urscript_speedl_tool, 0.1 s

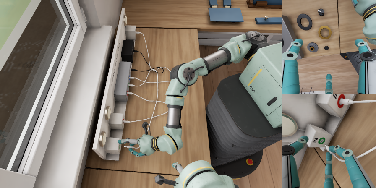R -86 915 252, -75 65 12, 64 76 -10, 45, tips 0 -68 147, 8 4 147, -13 7 149. L 115 700 45, 0 100 0, -29 0 96, 142, tips 0 82 147, 71 -41 147, -71 -41 147. Base. Camera 1690, -4 86 51, 100 4 0

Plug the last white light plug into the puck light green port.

speedl(in_tool([0.000, 0.000, 0.000, 0.00, 0.00, 0.00]), a=5) # right
rq_move(201) # right
set_thumb([0.000, 0.000, 0.000]) # right
set_index([0.000, 0.000, 0.000]) # right
set_middle([0.000, 0.000, 0.000]) # right
speedl(in_tool([0.000, 0.000, 0.000, 0.00, 0.00, 0.00]), a=5) # left
rq_move(0) # left
set_thumb([0.000, 0.000, 0.000]) # left
set_index([0.000, 0.000, 0.000]) # left
set_middle([0.000, 0.000, 0.000]) # left
set_base([0.000, 0.000, 0.00])
